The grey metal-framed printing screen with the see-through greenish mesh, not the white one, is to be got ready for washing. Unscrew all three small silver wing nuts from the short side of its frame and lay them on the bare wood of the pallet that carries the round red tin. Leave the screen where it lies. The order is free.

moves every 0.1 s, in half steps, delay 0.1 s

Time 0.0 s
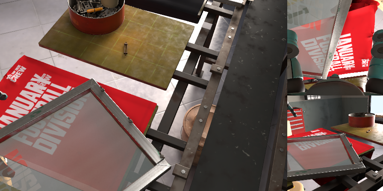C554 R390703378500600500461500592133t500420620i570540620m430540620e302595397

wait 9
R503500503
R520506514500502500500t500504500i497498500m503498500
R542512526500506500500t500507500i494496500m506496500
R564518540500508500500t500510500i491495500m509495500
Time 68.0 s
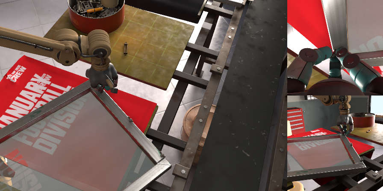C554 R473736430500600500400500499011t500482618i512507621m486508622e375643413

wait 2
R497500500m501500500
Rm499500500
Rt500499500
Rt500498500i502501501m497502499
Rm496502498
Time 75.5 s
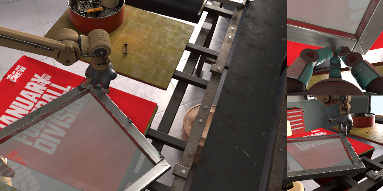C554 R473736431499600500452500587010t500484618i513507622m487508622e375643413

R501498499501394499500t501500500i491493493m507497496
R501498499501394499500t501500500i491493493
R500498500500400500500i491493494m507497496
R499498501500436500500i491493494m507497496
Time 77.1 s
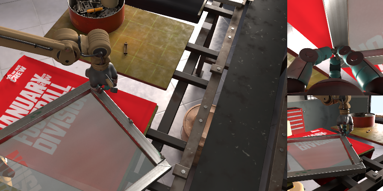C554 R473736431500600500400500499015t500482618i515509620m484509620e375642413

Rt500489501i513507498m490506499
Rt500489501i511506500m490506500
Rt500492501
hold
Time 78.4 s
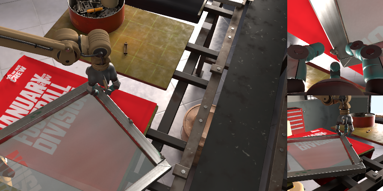C554 R473736431500600500405500530045t500467620i529517620m472516619e375643413

R499498501500610500500
R499498501500610500500
R499498499500610500500
R499500499500608500500
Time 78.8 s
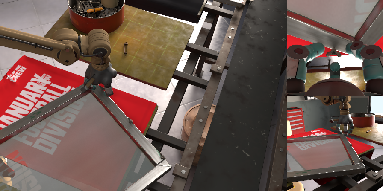C554 R473736431500600500465500594045t500467620i529517620m472516619e375642413

R500500500500608500500
R500500500500610500500
R500498500500610500500
R500498500500610500500
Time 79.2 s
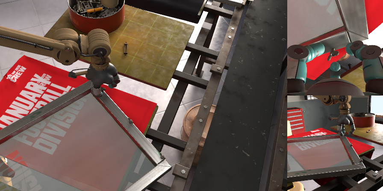C554 R473736431500600500543500590045t500467620i529517620m472516619e375643413

R500498500500610500500
R499500499500610500500
R499500499501608499500
R500500500501608499500
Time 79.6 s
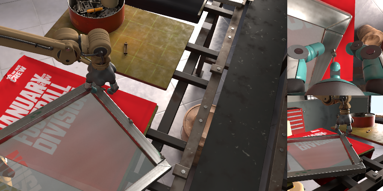C554 R473736431500600499595500531045t500467620i529517620m472516619e375643413

R500498500500610500500
R500498500500610500500
R499500499500610500500
R499500499501610499500
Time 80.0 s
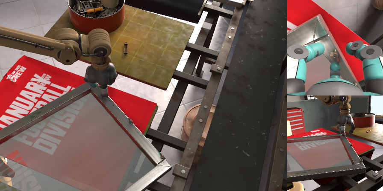C554 R473736431500600499588500453045t500467620i529517620m472516619e375643413

R500498500501610499500
R500498500500610500500
R497500500500610500500
R497500500500610500500
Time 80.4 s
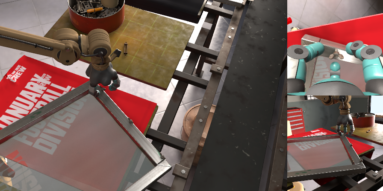C554 R473736431500600500537500407045t500467620i529517620m472516619e375643413

R500498500500608500500
R500498500500600500500
R500500500500564500500
R500500500500524500500
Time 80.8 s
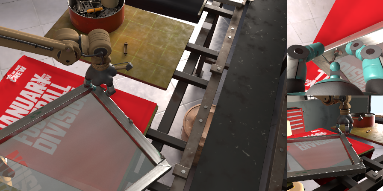C554 R473736431500600500455500411045t500467620i529517620m472516619e375643413

hold
hold
R499498499500500500500t500502500i498499500m501500500
R499498499500502500500t500505500i495497500m504498500
R499498499t500508500i492496500m507496500
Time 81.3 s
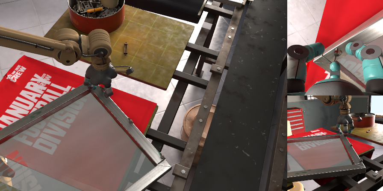C554 R473736431500600500450500413044t500468620i528516620m472516619e375643413

R499498499499504499500t500510500i490495500m509495500
Rt500511500i489494503m511494503
R499500499501502499500t500505500i494497500
R499500499501502499500t500505500i494496501m506497501
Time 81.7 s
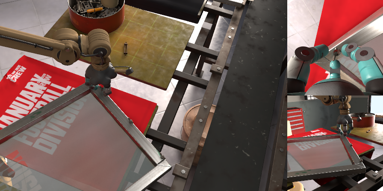C554 R473736430500600499448500414025t500479620i520512623m479512622e375642413

R499498499500504500500t500501499i495497498m506497499
Rt500503498i493496496m506497495
R500498500500494500500t500505496i489494493m509495493
R500500500500456500500t500506496i489493492m510494492
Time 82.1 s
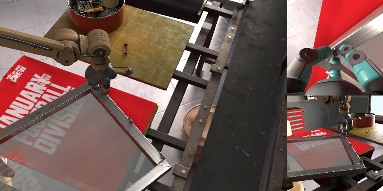C554 R473735430500600500447500415017t500481619i517510623m484509623e375642413

R500498500500414500500t500505497i490494493m508495493
R499498501500394500500m505497496
R499498501500390500500t500500501i498499499m499501501
R499500501500388500500i498499498m500500501
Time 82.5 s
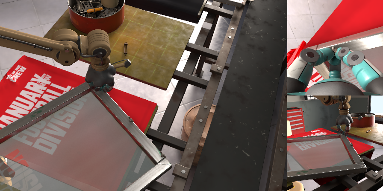C554 R473735430501600500505500400003t500486616i510506618m491505616e375642413

R500500500500388500500t500501500i497498498m501499499
R500500500499390501500t500502499i495497497m503498498
R499500499499390501500i494496497m504498498
R499500499500390500500m504498498
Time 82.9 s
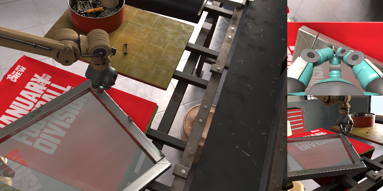C554 R473735430500600500576500435003t500486616i510506619m491505617e375642413

R499500499500388500500
R499502499500388500500
R499502499500390500500m503498499
R499502499499390499500t500499501i498499499m500500501
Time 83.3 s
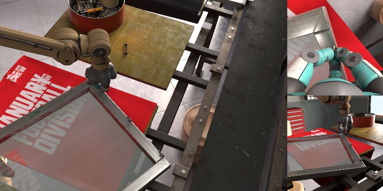C554 R473735431500600500599500511002t500487616i509505619m492505617e375642413

R499502496499390499500t500498501i499500500m499501502
R500502497499388501500
R500502497499390501500
R500502497500390500500
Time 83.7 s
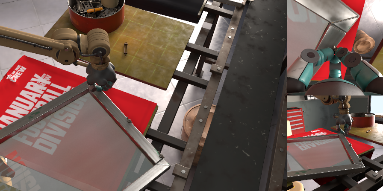C554 R473735430500600500560500580004t500485617i510506620m490506620e375642413

R500502497500388500500
R500502497499388499500
R500502497499390499500
R500502497500390500500
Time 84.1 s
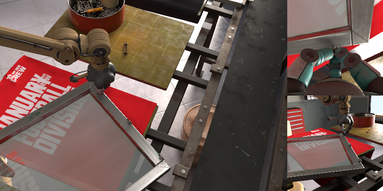C554 R473735430501600500484500599004t500485617i510506620m490506620e375642413

R501502499500390500500
R501502499500390500500
R501502499500388500500
R500502500500388500500
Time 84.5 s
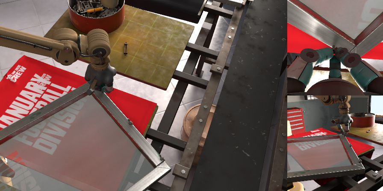C554 R473735430500600500417500556005t500485617i510506620m490506620e375642412

R501502501499396499500i499499499
R501502501499434499500i499499499
Ri499498499
Ri499498499
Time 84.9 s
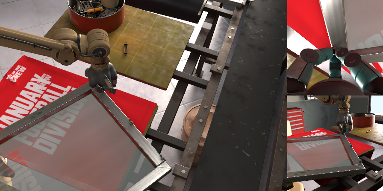C554 R473735430500600500400500501005t500484617i510506620m490506620e375642413

Ri499498499
Ri499499499
Ri500499500
R501504501501500501500i501500500m499500500
R503504503t500499500i502501499m498501498
Rt500498500i503502496m497502497
